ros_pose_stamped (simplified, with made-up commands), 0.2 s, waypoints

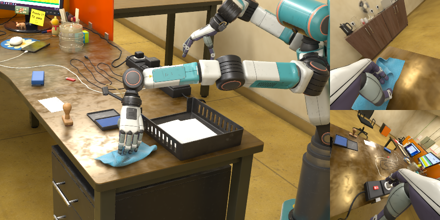R 546 80 171, 0 0 -100, 100 0 0, 93, tips 15 -10 122, 21 103 119, 4 105 123, -13 105 119, -28 101 98. L 669 633 18, 16 1 -99, 42 -91 6, 22, tips 15 -30 122, 21 -67 123, 4 -65 122, -13 -65 120, -28 -69 108. Camera 167 2120 858, 22 -89 -41, -96 -26 5
right_pose: {position: {x: 0.5463, y: 0.0796, z: 0.1710}, orientation: {x: -0.708, y: -0.707, z: 0.002, w: 0.001}}
right_gripper: {position: 0.0931}
right_thumb: {thumb_x: 0.0148, thumb_y: -0.0097, thumb_z: 0.1220}
right_index: {index_x: 0.0213, index_y: 0.1034, index_z: 0.1191}
right_middle: {middle_x: 0.0039, middle_y: 0.1051, middle_z: 0.1229}
right_ring: {ring_x: -0.0126, ring_y: 0.1054, ring_z: 0.1195}
right_little: {little_x: -0.0284, little_y: 0.1015, little_z: 0.0984}
left_pose: {position: {x: 0.6687, y: 0.6329, z: 0.0176}, orientation: {x: 0.973, y: 0.214, z: 0.079, w: 0.013}}
left_gripper: {position: 0.0215}
left_thumb: {thumb_x: 0.0148, thumb_y: -0.0297, thumb_z: 0.1218}
left_index: {index_x: 0.0209, index_y: -0.0672, index_z: 0.1228}
left_middle: {middle_x: 0.0042, middle_y: -0.0653, middle_z: 0.1220}
left_ring: {ring_x: -0.0127, ring_y: -0.0647, ring_z: 0.1195}
left_little: {little_x: -0.0278, little_y: -0.0686, little_z: 0.1079}

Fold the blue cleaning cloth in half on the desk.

right_pose: {position: {x: 0.5467, y: 0.0798, z: 0.1707}, orientation: {x: -0.708, y: -0.707, z: 0.002, w: 0.001}}
left_pose: {position: {x: 0.6674, y: 0.6359, z: 0.0169}, orientation: {x: 0.973, y: 0.214, z: 0.079, w: 0.014}}
left_gripper: {position: 0.0151}
left_thumb: {thumb_x: 0.0149, thumb_y: -0.0337, thumb_z: 0.1218}
left_index: {index_x: 0.0209, index_y: -0.0632, index_z: 0.1228}
left_middle: {middle_x: 0.0042, middle_y: -0.0621, middle_z: 0.1230}
left_ring: {ring_x: -0.0127, ring_y: -0.0597, ring_z: 0.1195}
left_little: {little_x: -0.0278, little_y: -0.0641, little_z: 0.1079}
